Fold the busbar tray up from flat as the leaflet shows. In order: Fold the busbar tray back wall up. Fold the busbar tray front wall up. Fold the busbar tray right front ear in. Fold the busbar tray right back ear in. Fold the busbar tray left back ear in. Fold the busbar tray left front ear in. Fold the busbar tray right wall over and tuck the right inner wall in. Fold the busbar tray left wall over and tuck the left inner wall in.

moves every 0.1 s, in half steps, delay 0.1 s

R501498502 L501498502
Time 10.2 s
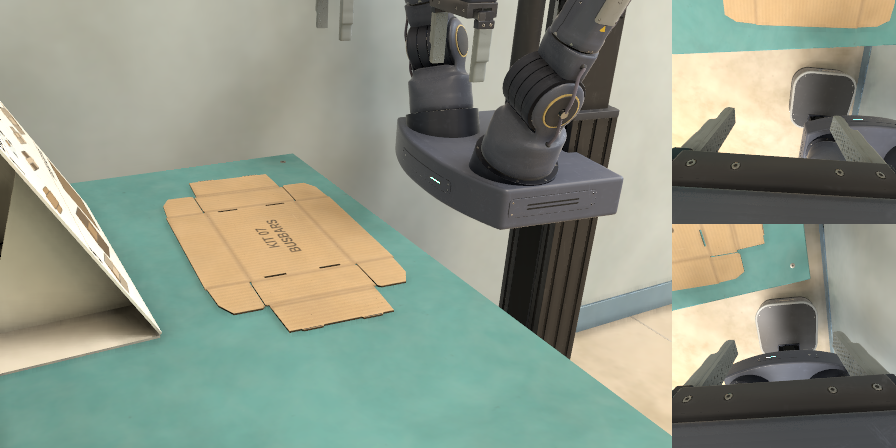C524 R501562597500600500466500594110e532499668 L545561525500600500466500594110e618502554

B501503500
B504512501
B509524503
B513535505
B517545506
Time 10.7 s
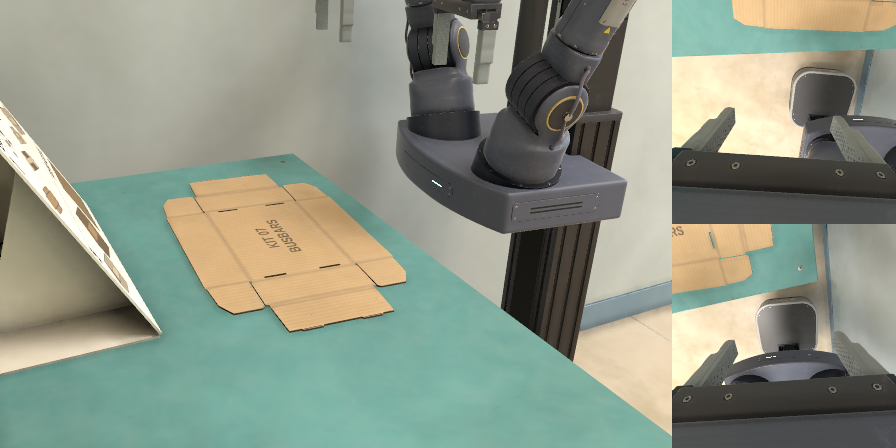C524 R501562589500600500466500594110e532499663 L545560518500600500466500594110e618502549

B519551506
B521556507
B522559508
B522559508
B521558507
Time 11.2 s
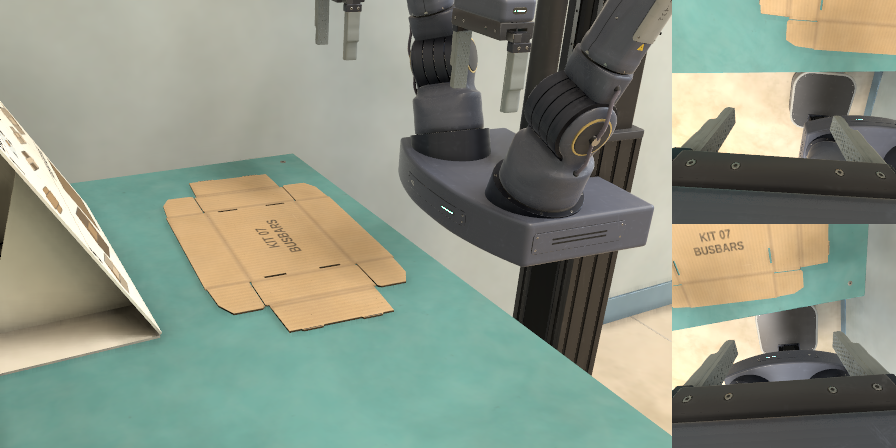C524 R501562555500600500463500593110e531499631 L548561485500600500463500593110e619502519

B519553506
B517547506
B514537505
B510527503
R501500506 L501498506 B505514502
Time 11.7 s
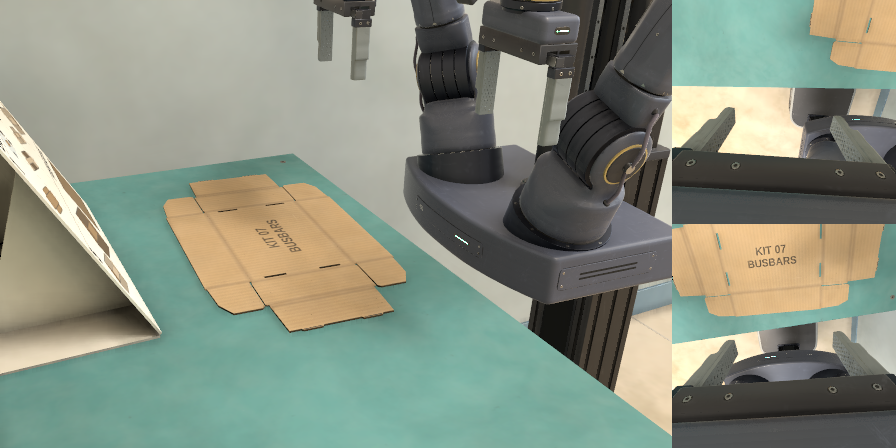C524 R503562524500600500461500592110e531499598 L551561455500600500461500592110e622502489

hold
hold
hold
hold
hold
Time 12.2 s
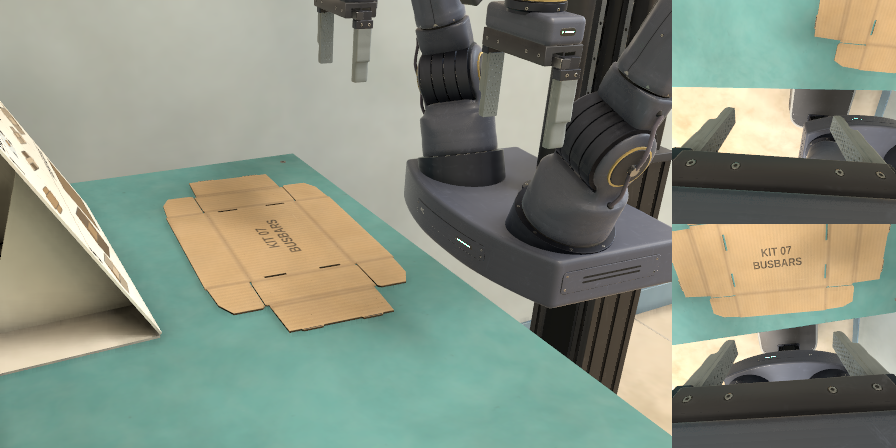C524 R503562524500600500461500592110e531499597 L551561455500600500461500592110e623502488

hold
hold
R501510502500486500500 L481506511500514500500
R501522497500470500500 L456516520502530499460
R500534496500466500500 L435524527502534499500
R499538494500466500500 L423528534502534499500
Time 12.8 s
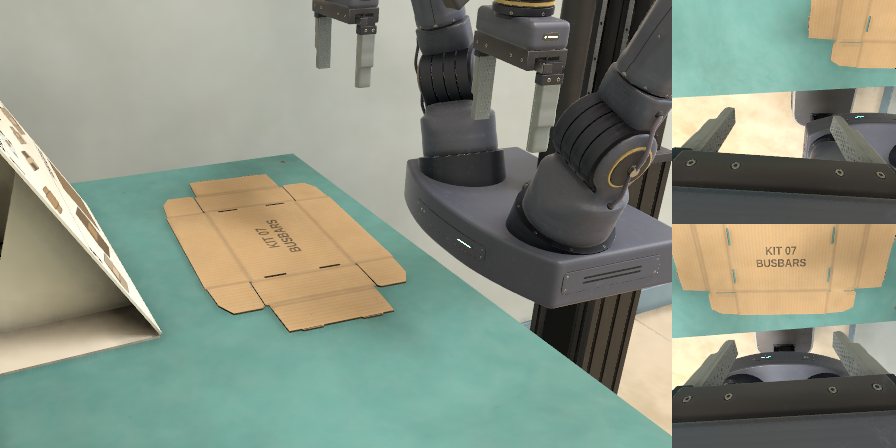C524 R503565523500600500451500587110e530500596 L547563457501600501471499596110e619501485

R499540494500466500500 L418532537501534502500
R501542493499466503500 L413534538501534502500
R502542495499466503500 L417534536503534501500
R502540495500464500500 L415532537503536501500
R501540493500466500500 L417532536501534502500
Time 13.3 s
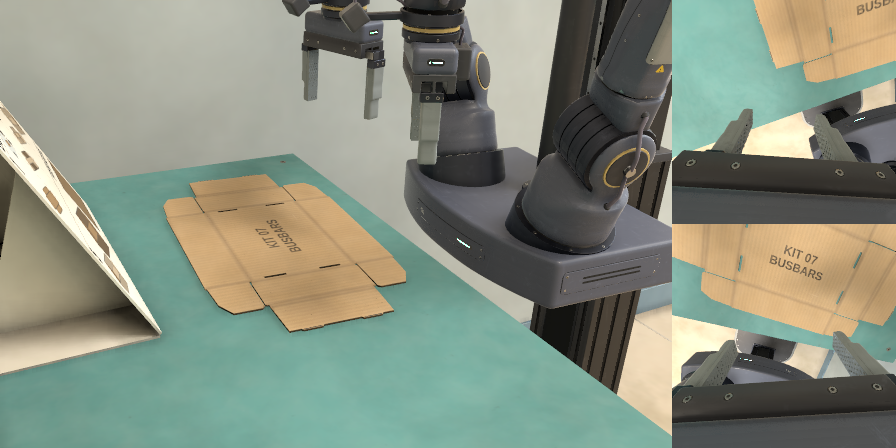C524 R503577521499600500423499564110e526501593 L522573467502600502507497600070e594501476

R499540494500468500500 L418532535500534500500
R501542493498466501500 L418532535502534499500
R501542493498466501500 L418532535503534501500
R501542493500466500500 L417532536501534502500
R501540493500466500500 L418532535501534502500
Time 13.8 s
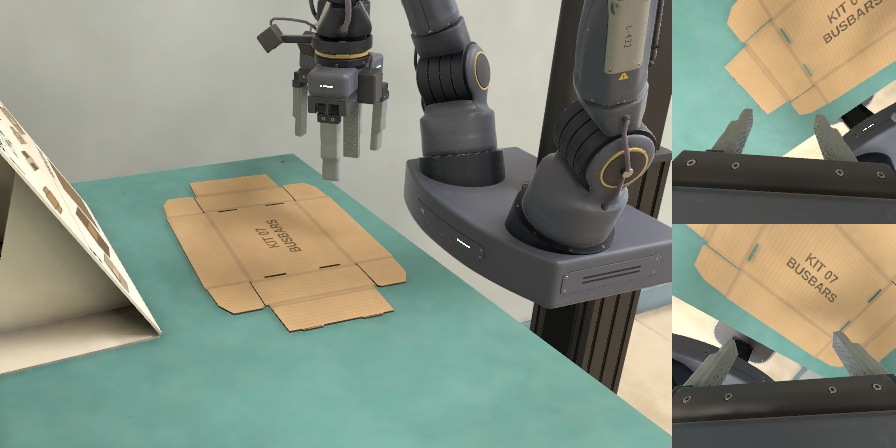C524 R503588518499600500408499540110e523503590 L501581475504600503536496593070e575505474

R501540493499466503500 L417532536503534501500
R502540492499466503500 L418530537503534501500
R502540492500466500500 L419532536501534502500
R505540493500466500500 L418534535501534502500
R504540491500466500500 L420538534500534500500
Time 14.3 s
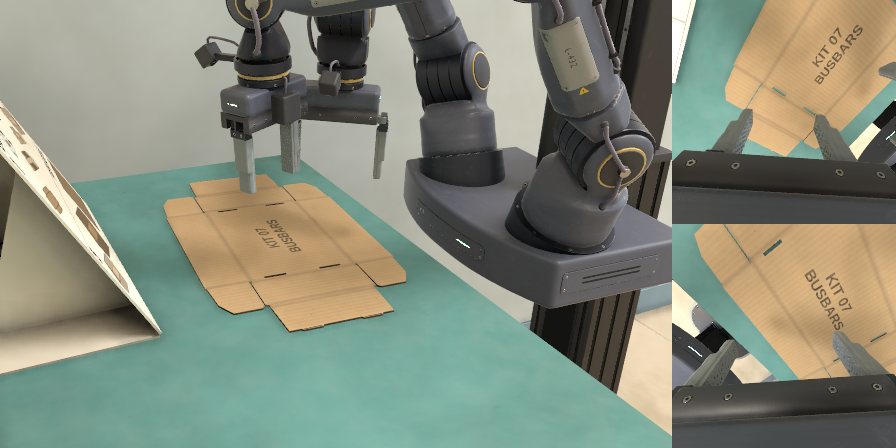C524 R503599516499600500400499508110e518506585 L478590484505600504564494577070e552515475

R506540490500466500500 L426548532500534500500
R506540490498466501500 L441564526503534501500
R507538489498466501500 L460578518503534501500
R506534490501466502500 L478574510501534502500
R505526493501468502500 L488560507501532502500
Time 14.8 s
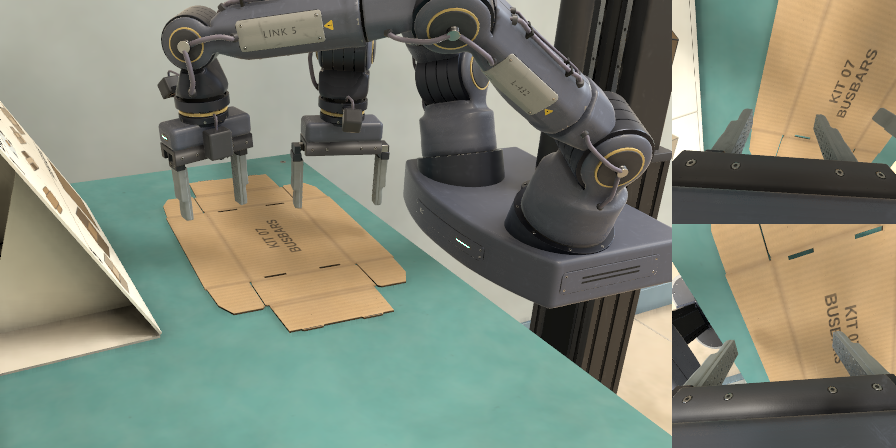C524 R504612512498600499404498472110e512512578 L460608492507600503586492550070e531534479

R505512497500480500500 L497530502501520502500
hold
hold
L501498502
hold
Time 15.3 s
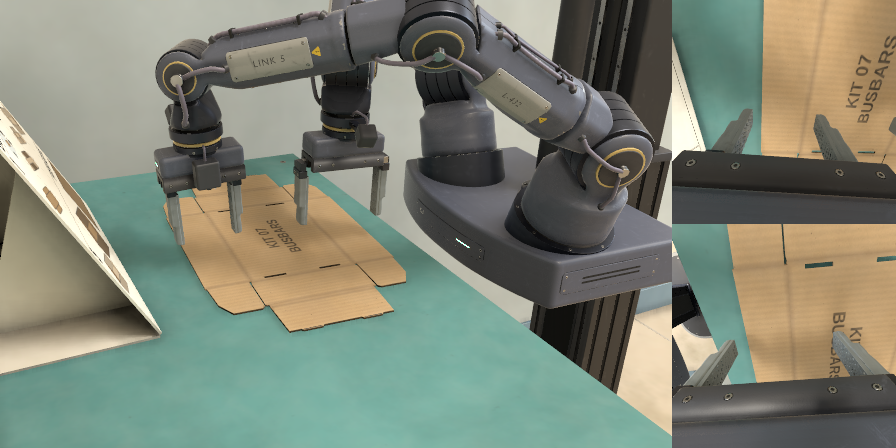C524 R504614512498600499408498461110e511513578 L458614492507600503592493539070e530536479

hold
L504498502
L504496502
hold
L503498501
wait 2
R503524501 L503524501
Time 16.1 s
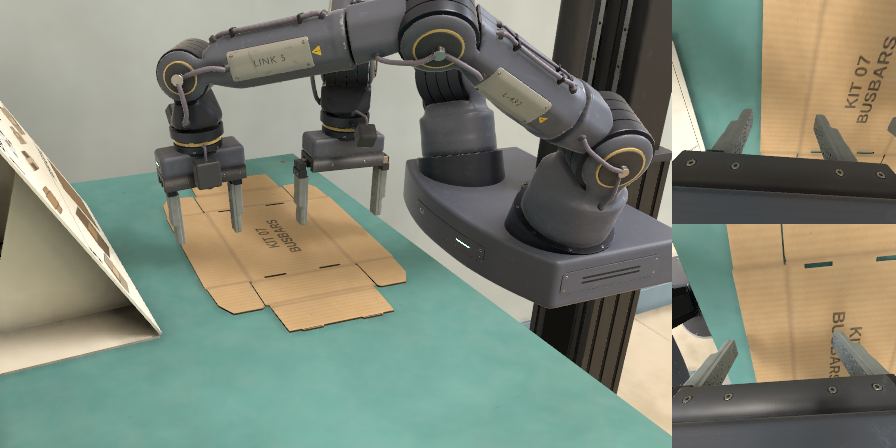C524 R504614512498600499408498461110e511512578 L459614492507600503592493539070e530535479

R503546501 L505548502
R501546502 L504550500
R501528502 L505530502
R503518501 L512516505
R503512501 L520508507
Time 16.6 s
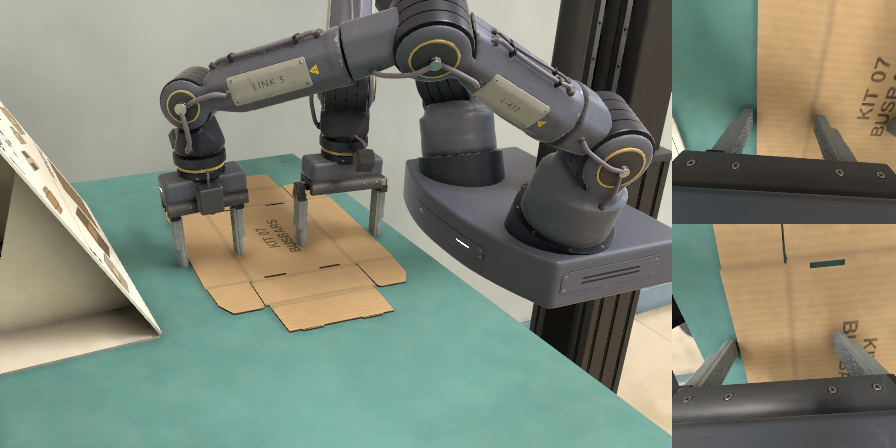C524 R504623512498600499408498461110e509515574 L459623492506600503592493539070e529538478

L524508510
L526506509
L522502511
R501512502 L518498508
L516494507
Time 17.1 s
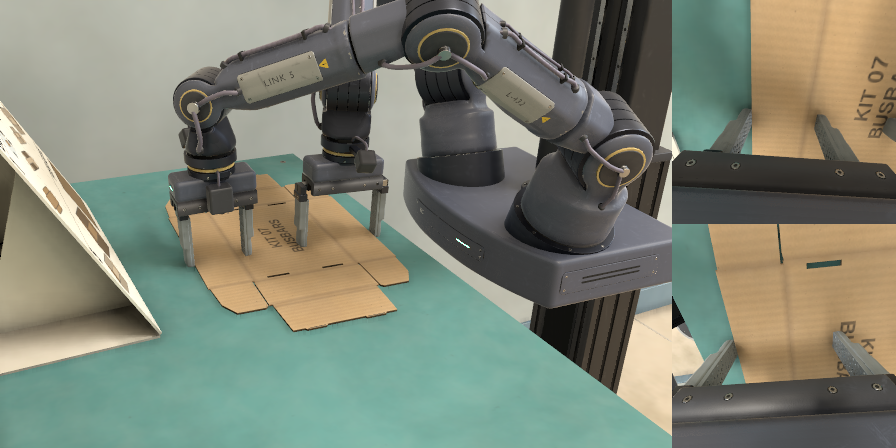C524 R504623512498600499408498461110e509515573 L461623493504600502592496539072e531535477

L513490507
L502492503
L493498499
L493506499
L497510499
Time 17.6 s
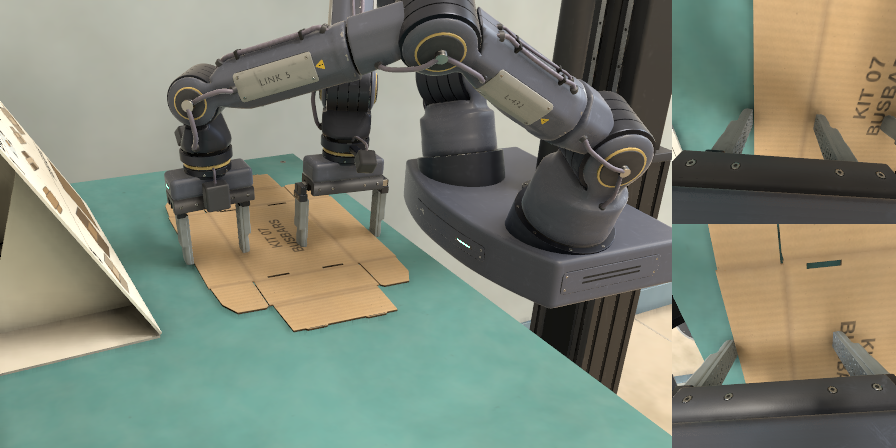C524 R504623512498600499408498461110e509516573 L461622493506600503592493539070e530536478

L508508502
L515508506
L520506507
L523504508
L518500508
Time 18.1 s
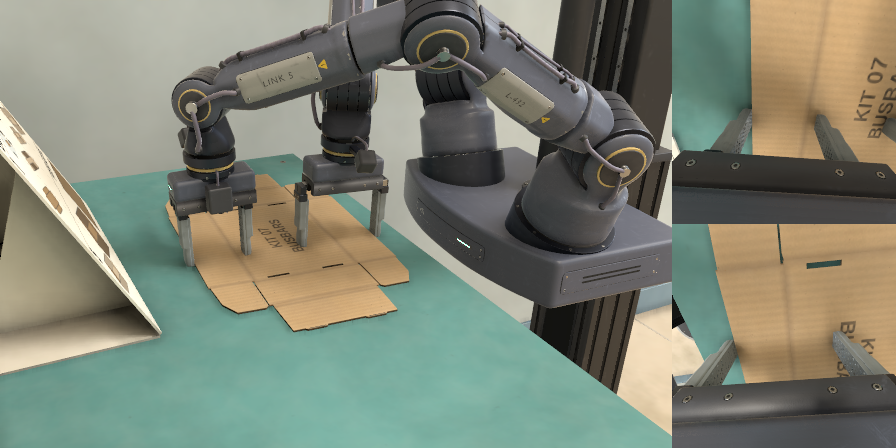C524 R504623512498600499408498461110e509516573 L461623493504600502592495539072e530536478

L518496508
L518490508
L518484508
L519480510502500492500
L522476511503500489500
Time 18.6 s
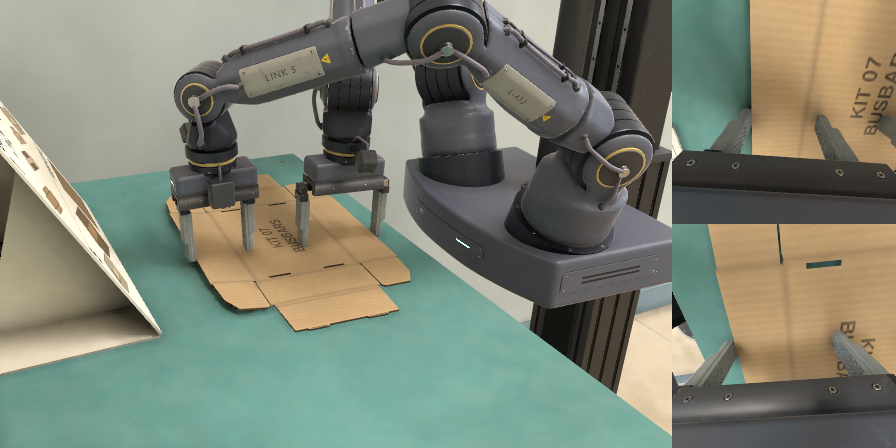C524 R505623512498600499408498461110e509515573 L462621493504600502592495539072e531534478

L526470513506500483500
L531466515510500474500
L538468518512502468500
L541470520514502467483
L544478521515502466500
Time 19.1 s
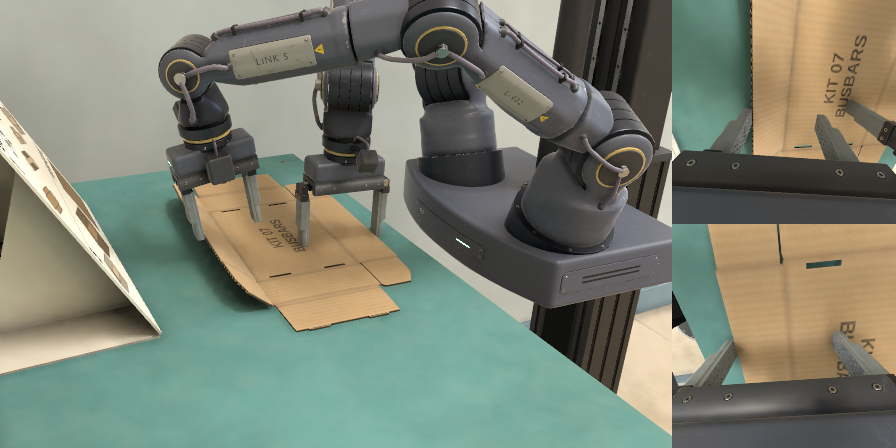C524 R505623512498600499408498460110e509515573 L466611495519598508590479539072e531535479

L540484519515500466468
L539494517511500471500
L543506519510500476473
L546520520508500482500
L541526516507502484500
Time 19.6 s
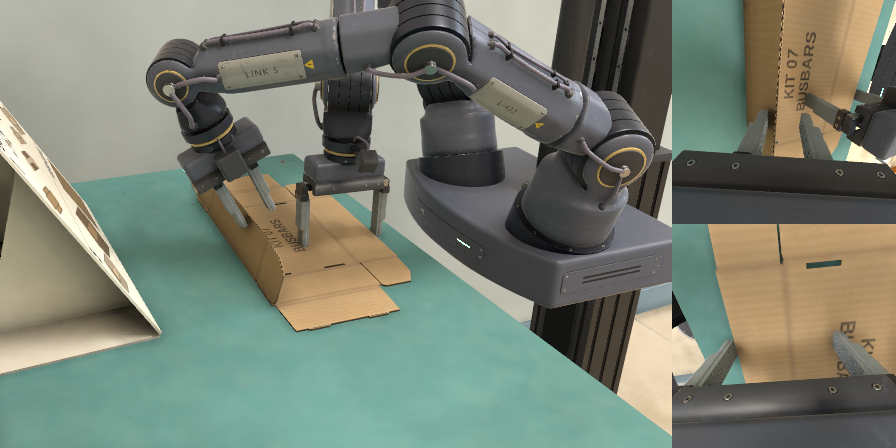C524 R505623512498600499408498460110e509515573 L476609499541590518582455535036e528539479

L527524512
L512514505501500497508
L490494494494500510500
L472482486489500522515
L464488486487500530500
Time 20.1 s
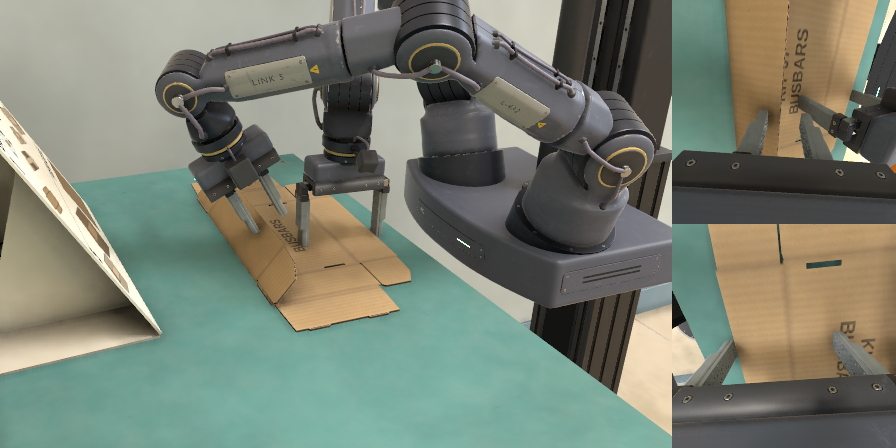C524 R505623512498600499408498460110e509516573 L478611500540590517583456535044e528539478

L468506488486500533500
L483532494486500533500
L497552499486500533500
L505554502488500527500e524478489
R498508501 L506546503489500522500
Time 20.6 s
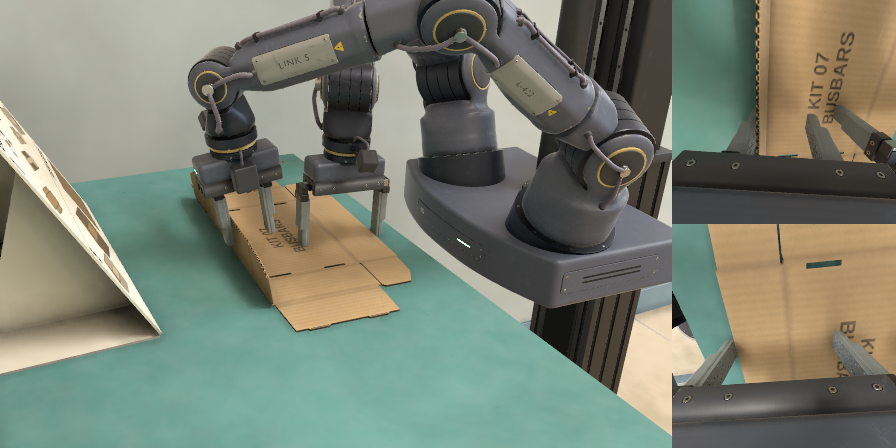C524 R505623512498600499408498460110e509516573 L473619498510599504591489539050e536529477

R499490503498502501500 L505534502
R506474506499502503460 L504522502498500505500
R525472511498500505500 L504512502
R538484515497500506500
R527498512497500506500
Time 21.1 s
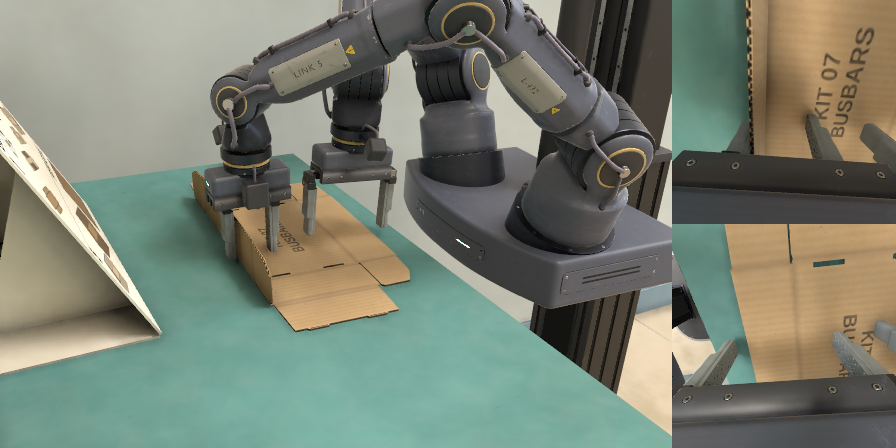C524 R508619513495600498408495461103e512513576 L473623498504600502592496539050e537528476

R512504505499500503500 L505512502
R503504501
hold
hold
R501514502500498500500
